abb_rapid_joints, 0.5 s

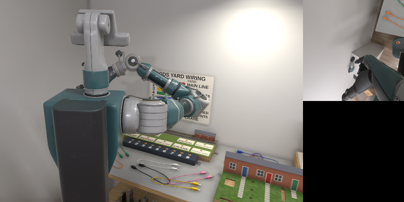R joints 79 34 -54 122 -60 57 -48, 319 136 473, -54 82 17, 26 36 -90, 72, tips 15 -12 123, 15 106 124, 6 44 75, -10 40 66, -21 39 60. Torso joints 729. Camera -616 -199 675, 95 4 -30, 5 -100 2
MoveAbsJ [79.4,33.8,-54.3,121.6,-59.7,57.2,-47.5], vmax, fine, tool0;
g_MoveTo 72.0;
Set_thumb [15.1,-12.3,123.0];
Set_index [15.4,105.5,123.8];
Set_middle [5.9,44.0,74.8];
Set_ring [-10.1,40.1,66.3];
Set_little [-21.4,39.3,59.8];
Set_torso [729.4];

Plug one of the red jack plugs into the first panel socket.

MoveAbsJ [66.3,41.9,-47.7,124.3,-28.4,21.5,-19.1], vmax, fine, tool0;
g_MoveTo 71.6;
Set_thumb [14.9,-11.9,123.1];
Set_index [15.7,105.6,124.2];
Set_middle [5.8,43.1,75.2];
Set_ring [-10.1,40.2,66.6];
Set_little [-21.2,39.3,59.8];
Set_torso [727.6];
